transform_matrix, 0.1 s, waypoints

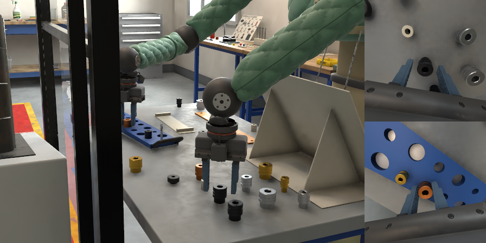R 799 -122 39, 0 0 -100, -80 60 0, 28. L 774 477 37, -1 0 -100, -80 61 0, 52. Base. Camera 1263 1331 462, -40 -88 -27, -91 41 1
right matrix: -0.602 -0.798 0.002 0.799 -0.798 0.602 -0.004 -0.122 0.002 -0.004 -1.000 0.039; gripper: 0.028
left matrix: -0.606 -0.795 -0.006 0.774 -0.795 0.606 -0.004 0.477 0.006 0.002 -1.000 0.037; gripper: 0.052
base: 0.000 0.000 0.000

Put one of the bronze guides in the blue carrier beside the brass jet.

right matrix: -0.604 -0.797 0.002 0.799 -0.797 0.604 0.007 -0.122 -0.007 0.003 -1.000 0.039; gripper: 0.016
left matrix: -0.607 -0.795 -0.002 0.774 -0.795 0.607 -0.002 0.477 0.003 0.000 -1.000 0.031
